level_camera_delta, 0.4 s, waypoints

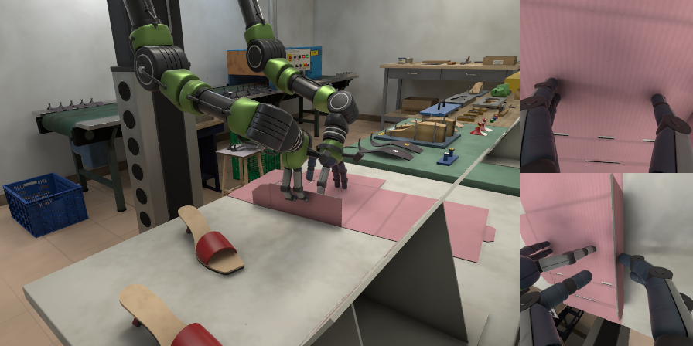R 99 333 806, 22 93 31, -52 38 -76, 43, tips 0 -27 129, 12 25 150, -12 40 140. L 183 397 918, 1 100 0, -57 0 -82, 126, tips 0 75 145, 12 -74 147, -12 -74 146. Base. Camera 1213, -1 34 94, 100 4 0

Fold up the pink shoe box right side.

R488507483500500500497t500500500i500493500m500500500 L497508502500500501491t500500501i500504501m500507502 B500500500
